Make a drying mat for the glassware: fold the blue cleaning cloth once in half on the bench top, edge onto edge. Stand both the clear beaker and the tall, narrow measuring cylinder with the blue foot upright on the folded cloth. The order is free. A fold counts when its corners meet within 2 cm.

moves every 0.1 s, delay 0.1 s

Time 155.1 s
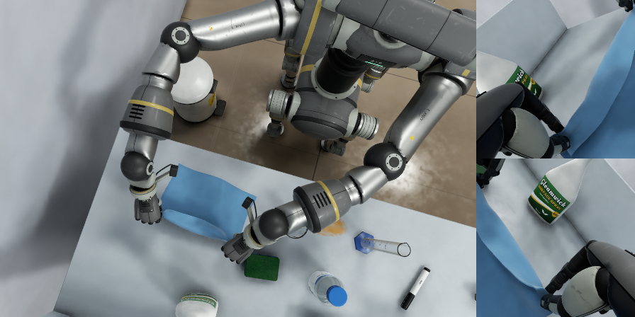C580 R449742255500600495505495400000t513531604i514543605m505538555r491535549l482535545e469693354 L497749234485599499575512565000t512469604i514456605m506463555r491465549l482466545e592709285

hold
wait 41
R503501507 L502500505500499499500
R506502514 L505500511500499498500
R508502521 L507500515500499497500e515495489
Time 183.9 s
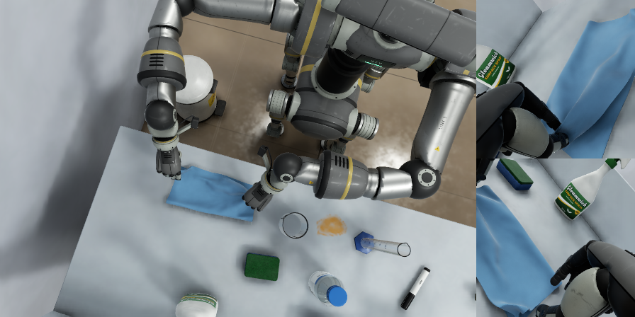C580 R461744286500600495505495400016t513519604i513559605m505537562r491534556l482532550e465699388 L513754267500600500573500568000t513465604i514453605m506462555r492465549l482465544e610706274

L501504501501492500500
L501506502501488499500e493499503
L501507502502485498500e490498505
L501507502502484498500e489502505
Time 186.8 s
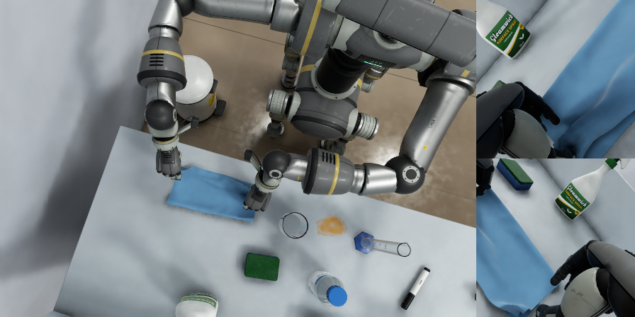C580 R461744286500600495505495400016t513519604i513559605m505537562r491534556l482532550e465699388 L513760266502600504548496588021t513483604i512438605m506463562r492466555l482467550e604712277

L498495496
hold
hold
hold
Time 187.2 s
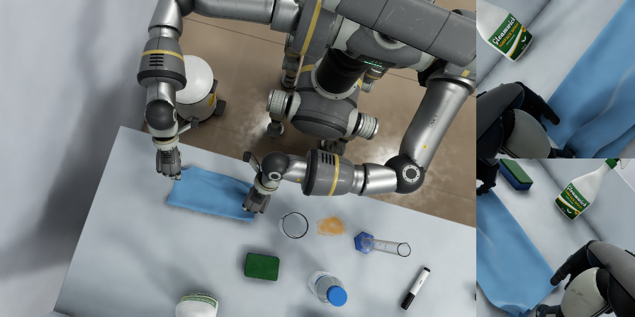C580 R461744286500600495505495400016t513519604i513559605m505537562r491534556l482532550e465699388 L513758265502600504548496588021t513483604i512438605m506463562r492466555l482467550e603711277

L501502499498499501500
L502505498497498502500
L502506498496497502500
L502505498
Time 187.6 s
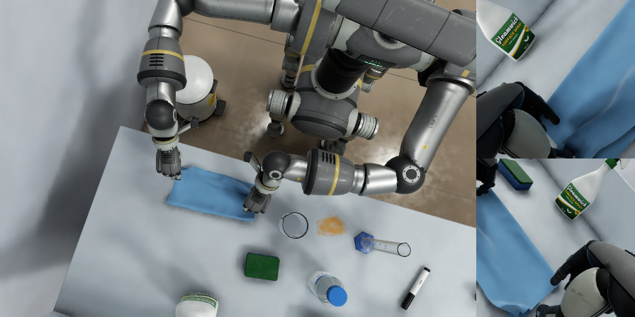C580 R461744286500600495505495400016t513519604i513559605m505537562r491534556l482532550e465699388 L513760264500600501546499589021t513483604i512438605m506463562r492466555l482467550e604711277

L501505499498499501500
L501506499
L500504500
hold
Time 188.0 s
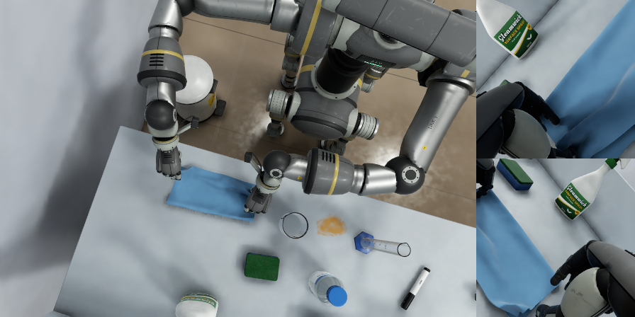C580 R461744286500600495505495400016t513519604i513559605m505537562r491534556l482532550e465699388 L514761264499600498545502590021t513484604i512438605m506463562r492466555l482467550e604713277

hold
R500500500 L500502499503500498500t500502500i500499500
L500502499505500497500t500506500i500495500
Lt500511500i500492500
R500500500 L500502500t500514500i500487500
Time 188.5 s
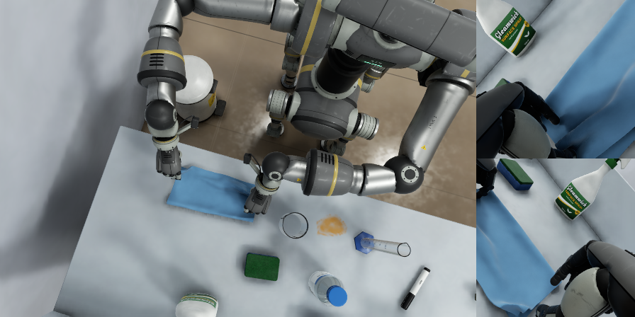C580 R461744286500600495505495400016t513519604i513559605m505537562r491534556l482532550e465699388 L514762264501600502544498590022t513485604i512437605m506463562r492466555l482467550e604713277

Lt500511500i501483500
Lt500507500i501483499
L500502499i501487498
L500502499
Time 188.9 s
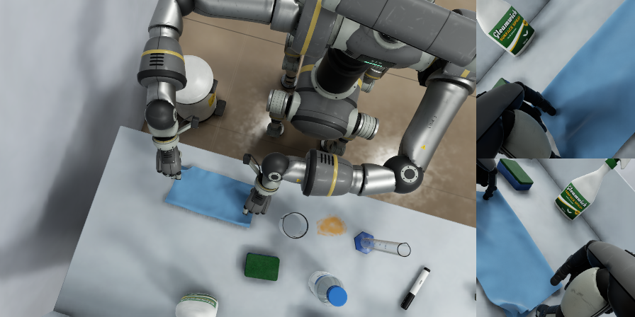C580 R461744286500600495505495400016t513519604i513559605m505537562r491534556l482532550e465699388 L513762264501600503545497589045t513499605i513419605m506463562r492466555l482467550e603713277

Li500498499
Lt500496501i500507502
Lt500490501i500514503m500500498r500500498l500500499
Lt500486500i500519503m500500497l500500498
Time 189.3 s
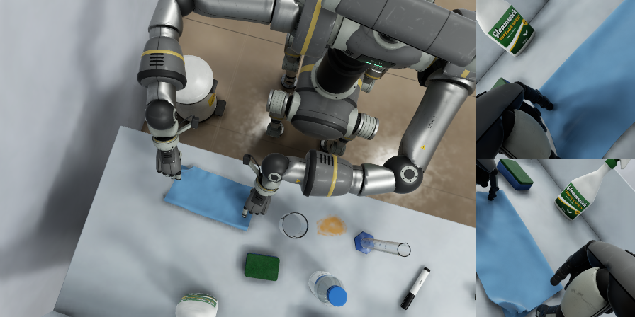C580 R461744286500600495505495400016t513519604i513559605m505537562r491534556l482532550e465699388 L513762263501600503544497590049t513500605i513414604m506463562r492466555l482467550e603713277

Lt501485499i501520501r500500497l501500498
L500502500t501491499i501514500m500500497l501500498
L500503500t500496499r499500498l501500498
Lt500496499i500507499m500500497r499500498l500500498
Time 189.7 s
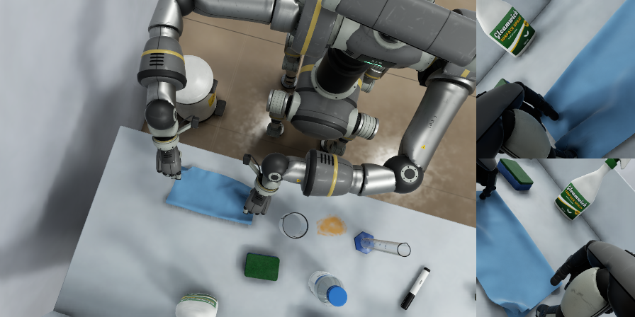C580 R462744286500600495505495400016t513519604i513559605m505537562r491534556l482532550e465699388 L513761263501600502544498590024t513484605i513432606m506463559r492466552l483467548e603713277

Lr500500498l500500498
Lr500499498l500499499
Lr500499500
Lm500500501l500500501
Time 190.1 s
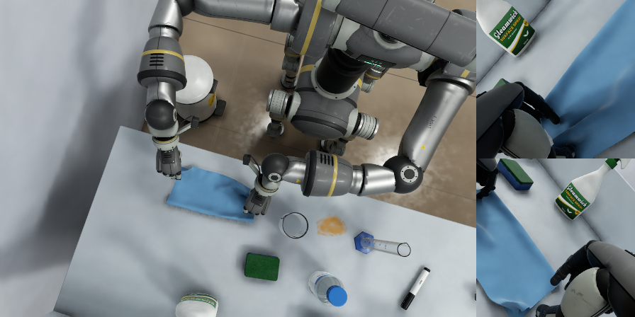C580 R462744286500600495505495400016t513519604i513559605m505537562r491534556l482532550e465699388 L513762263501600502544497590017t513480604i513438605m506463556r492465550l482466546e603713277

Lm500500502r500500502
Lm500500503l500500502
Lt499501501i500501500r500500502
Lm500500502
Ll500500501
Lm500500501r500501501
hold
Lt500499500m500500501
Lt500501500r500500501l501500501
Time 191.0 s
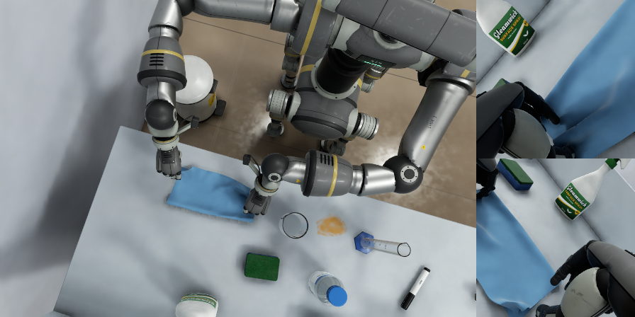C580 R461744286500600495505495400016t513519604i513559605m505537562r491534556l482532550e465699388 L513762263501600502544497590018t513481605i513438605m506463560r492466554l482466548e603713278

Lt500503500i500499500m500500502l500500501
Lt500505500i500498500r500500502
Li500498500
Lt500503500i500498500
Li500497501l501501501
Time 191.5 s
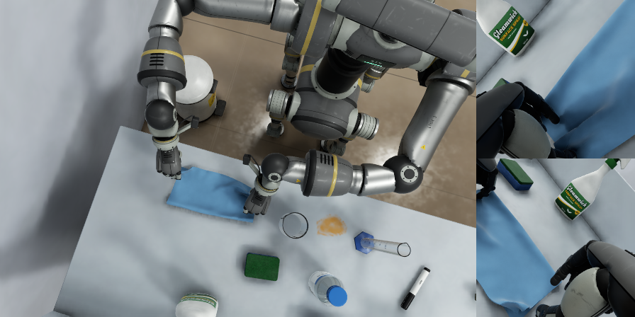C580 R462744286500600495505495400016t513519604i513559605m505537562r491534556l482532550e465699388 L513762263501600502545497590023t513485605i513437605m506463562r492466556l482467549e603713278

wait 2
L500499499i500497500
L500495499
L500489499
L500483500i500501500
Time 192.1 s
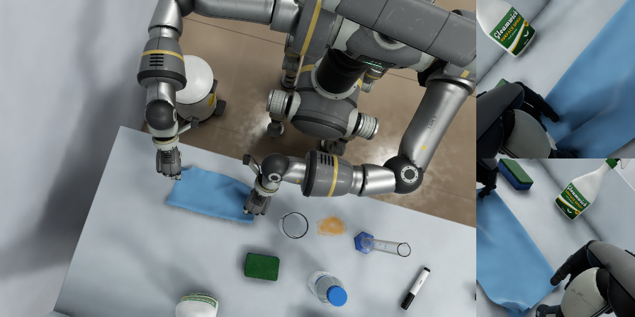C580 R461744286500600495505495400016t513519604i513559605m505537562r491534556l482532550e465699388 L513760263502600503544497590026t512486605i513433606m506463562r492466556l482467550e603712277

L500481500
L500482500e500487499
L500488500
hold
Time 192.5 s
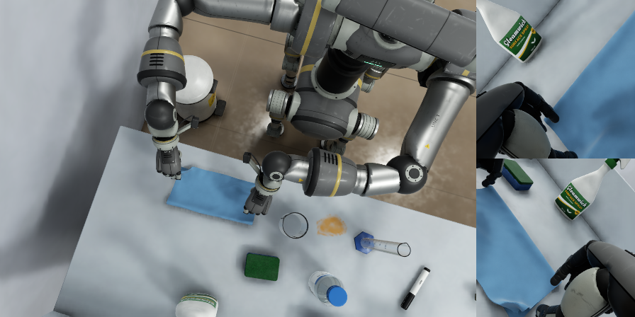C580 R461744286500600495505495400016t513519604i513559605m505537562r491534556l482532550e465699388 L513753263501600503544497590025t512486605i513435606m506463562r492466556l482467550e603708277

hold
hold
L502503505498500501500
L504506509495500503500
L506509513492500504500
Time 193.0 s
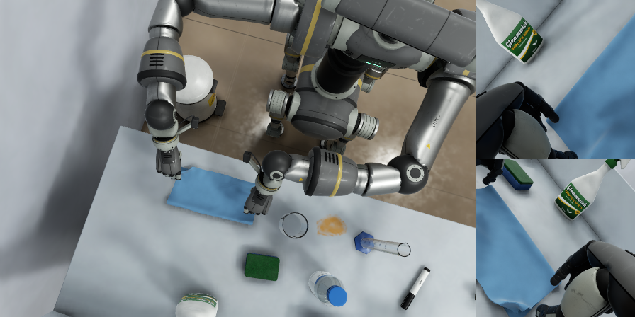C580 R461744286500600495505495400016t513519604i513559605m505537562r491534556l482532550e465699388 L514752264501600502544498590025t512486605i513435606m506463562r492466556l482467550e604707277

L507511514491500505500
L506510512492500504500
L504508507495500503500e503510500
L502507504497500501500e502513501
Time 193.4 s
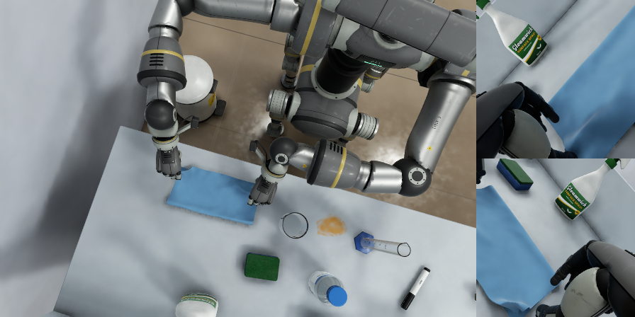C580 R461744286500600495505495400016t513519604i513559605m505537562r491534556l482532550e465699388 L516756269495599490544511589025t512486605i513435606m506463562r492466556l482467550e607710275

L501509503e501514502
L501510502
L500509501
L500506499
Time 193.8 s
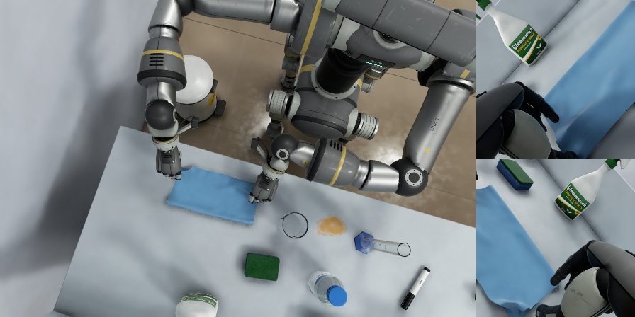C580 R461744286500600495505495400016t513519604i513559605m505537562r491534556l482532550e465699388 L517760270494599487544514589025t512486605i513435606m506463562r492466556l482467550e607715276

hold
L499502497
L498502495
L497502494
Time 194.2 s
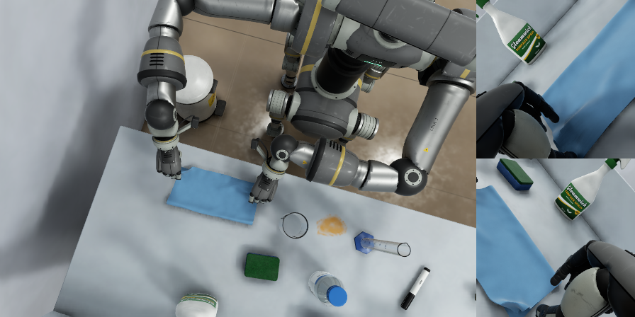C580 R461744286500600495505495400016t513519604i513559605m505537562r491534556l482532550e465699388 L516761270494599487544514589025t512487605i513435606m506463562r492466556l482467550e607716276

L497501494
L497500494
L497498494
L497498493
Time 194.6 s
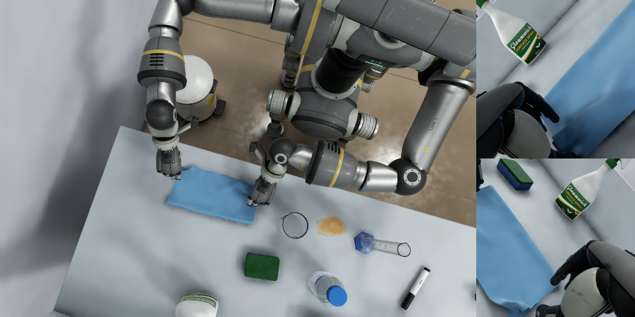C580 R461744286500600495505495400016t513519604i513559605m505537562r491534556l482532550e465699388 L515761267494599488544514589025t512487605i513435606m506463562r492466556l482467550e607716276

L497498494
L498498496
hold
hold
